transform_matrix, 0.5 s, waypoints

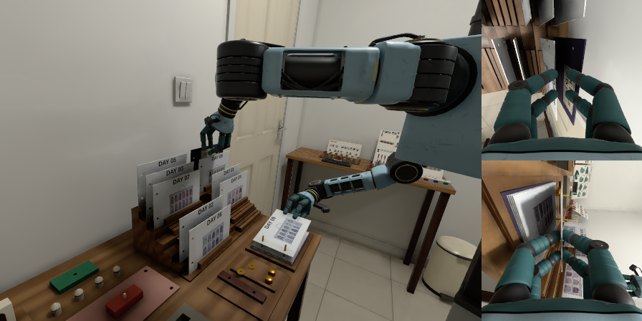R 374 116 62, -26 95 -16, -8 14 99, 0, tips 18 -5 130, 19 5 130, -19 5 130, -19 -6 130. L 594 319 259, 35 17 -92, 83 39 39, 12, tips 19 14 131, 19 -14 131, -19 -14 131, -19 14 131. Base. Camera -101 684 454, 78 -56 -28, -56 -83 8
right matrix: -0.962 -0.077 -0.261 0.374 -0.269 0.143 0.952 0.116 -0.036 0.987 -0.158 0.062; gripper: 0.000; thumb: 0.018 -0.005 0.130; index: 0.019 0.005 0.130; middle: -0.019 0.005 0.130; ring: -0.019 -0.006 0.130
left matrix: -0.427 0.834 0.349 0.594 0.904 0.392 0.169 0.319 0.004 0.388 -0.922 0.259; gripper: 0.012; thumb: 0.019 0.014 0.131; index: 0.019 -0.014 0.131; middle: -0.019 -0.014 0.131; ring: -0.019 0.014 0.131
base: 0.000 0.000 0.000

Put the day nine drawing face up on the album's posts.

right matrix: -0.963 -0.096 -0.252 0.374 -0.269 0.270 0.925 0.118 -0.021 0.958 -0.285 0.057; gripper: 0.002; thumb: 0.018 -0.010 0.130; index: 0.019 0.010 0.130; middle: -0.019 0.010 0.130; ring: -0.019 -0.011 0.130
left matrix: -0.427 0.834 0.349 0.593 0.904 0.392 0.168 0.318 0.003 0.388 -0.922 0.243; gripper: 0.011; thumb: 0.018 0.014 0.131
